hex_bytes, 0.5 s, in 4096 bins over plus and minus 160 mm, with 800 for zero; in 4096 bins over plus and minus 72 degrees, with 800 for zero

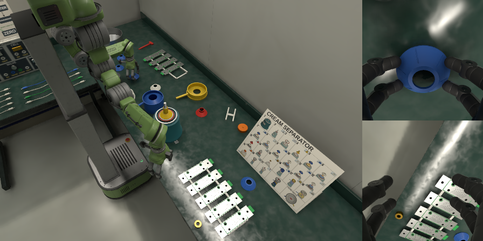R -109 931 511, 0 100 0, 42 0 91, 79, tips 19 -47 147, 18 48 147, -18 48 147, -18 -48 147. L -377 1115 1365, 1 100 0, 19 0 98, 54, tips 19 35 139, 18 -35 139, -18 -35 139, -18 36 139. Base. Camera 1919, -2 77 64, 100 2 0

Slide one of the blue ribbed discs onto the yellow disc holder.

8008008008008008006058008008008008008008008008008008008007E6807750800800800B1B8008008008008008008007F37FE8007F67ED800800800
